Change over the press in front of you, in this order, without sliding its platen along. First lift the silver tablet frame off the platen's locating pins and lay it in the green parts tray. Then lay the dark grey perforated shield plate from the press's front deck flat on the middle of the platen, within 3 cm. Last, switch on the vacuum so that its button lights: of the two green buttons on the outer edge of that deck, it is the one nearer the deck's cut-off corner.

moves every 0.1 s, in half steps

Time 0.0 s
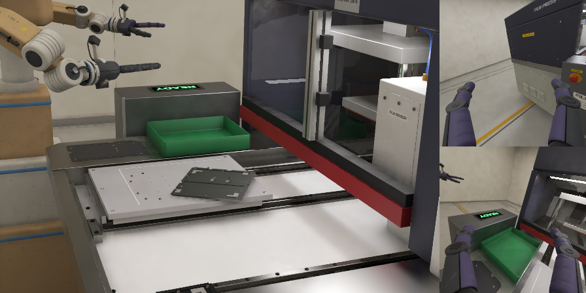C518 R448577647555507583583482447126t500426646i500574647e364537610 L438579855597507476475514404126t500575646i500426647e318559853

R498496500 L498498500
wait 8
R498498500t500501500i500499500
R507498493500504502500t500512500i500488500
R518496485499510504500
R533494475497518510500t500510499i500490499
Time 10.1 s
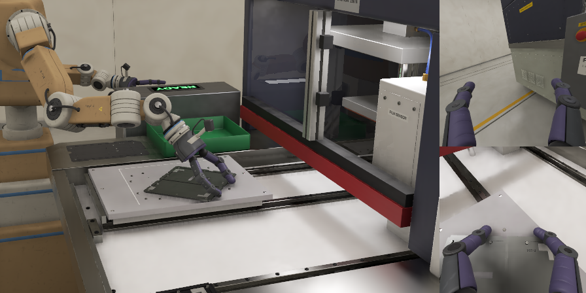C518 R507634589567569474464500407071t500455646i500544646e408602627 L438637855597507476475514404126t500575646i500426647e320622847

R467496498501514504500
R472498500500510502500
R478496499502506502500
R488498500500504502500
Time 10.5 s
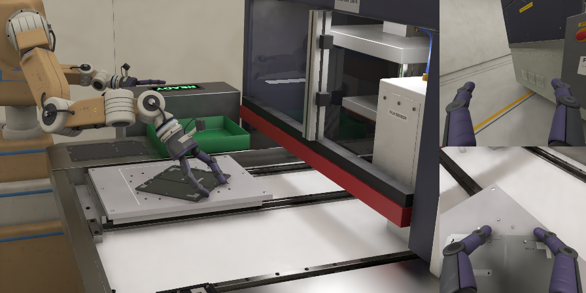C518 R501634588564570470458500409071t500455646i500544646e405606628 L438637855597507476475514404126t500575646i500426647e320622847

R496496501500502500500
hold
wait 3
R496494503
hold
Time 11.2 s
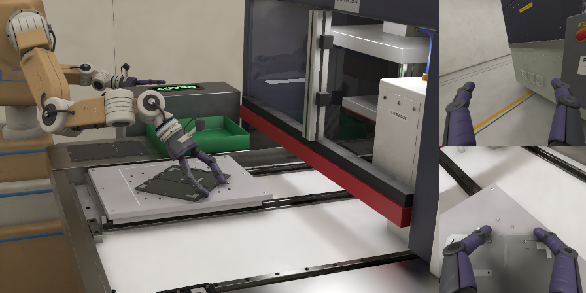C518 R501634589564570470457500410071t500455646i500544646e405606628 L438637855597507476475514404126t500575646i500426647e320622847

R496494503
hold
hold
R494484503500498500500
R489472506500494502500t500504496i500494492e507488493
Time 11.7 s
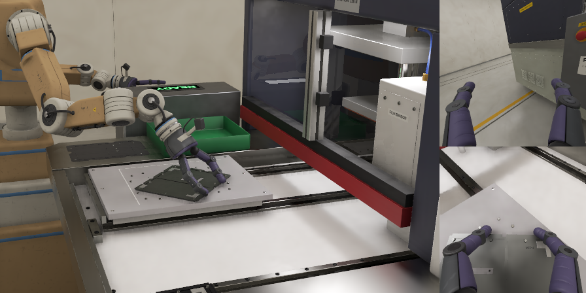C518 R501633589564570470458500409071t500455646i500544646e405606628 L438637855597507476475514404126t500575646i500426647e320622847

R487472506499486508500t500509491i500488484
R485478506498476514500t500511486i500489486
R481484507496470519500t500510488i500490491
R477488509496468519500t500507493i500490498
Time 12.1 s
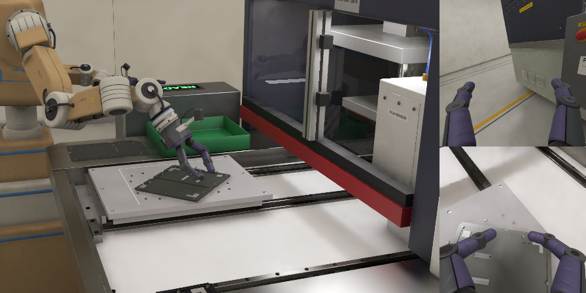C518 R498629591562576478473495404046t500468633i500530631e409600626 L438637855597507476475514404126t500575646i500426647e320622847

R477490509498468518500i500494499
R477490509498466518500t500503499i500495500
R479490509498466516500t500505500i500496500e513442476
R479490511498468516500t500507500i500497500e499424460
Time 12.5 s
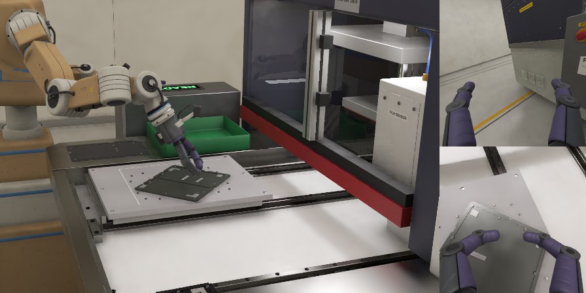C518 R494628593555583491498491400033t500473630i500523631e411590621 L438637855597507476475514404126t500575646i500426647e320622847

R477494511498468518500t500507498i500494497e499412460
R473498510498468518500t500503500i500499500e501420474
R475494507496468515500t500503498i500491497e504434485
R475496507493466511500t500499501i500502501e503452492
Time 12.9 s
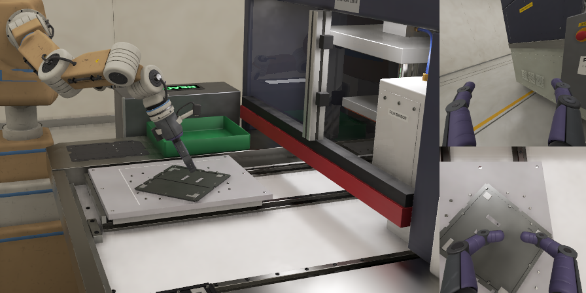C518 R489628595545589501523489403022t500479630i500518630e411574615 L438637855597507476475514404126t500575646i500426647e320622847

R475498509493466509500e501464494
R475498509493466507500e499476496
R477498511493464507500e500476500
R477500511491464507500e500478500
